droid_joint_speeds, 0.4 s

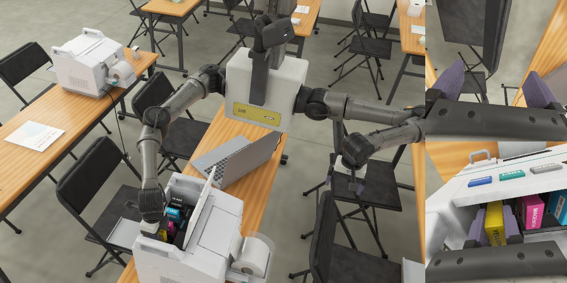R joints 90 14 -104 46 -80 80 -63, 699 -149 974, -1 -1 -100, -100 -9 1, 24. L joints -8 98 17 133 102 -91 44, 332 398 1103, 0 0 -100, 0 -100 0, 94. Torso joints 349. Base. Camera 1281 293 2009, -70 -29 -65, -40 92 2

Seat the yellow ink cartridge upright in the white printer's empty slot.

[-0.03, -0.01, 0.00, -0.01, -0.01, -0.03, 0.00, 1.00, 0.00, 0.00, 0.00, 0.00, 0.00, 0.00, 0.00, 0.00, 0.000, 0.000, 0.000, 0.000]
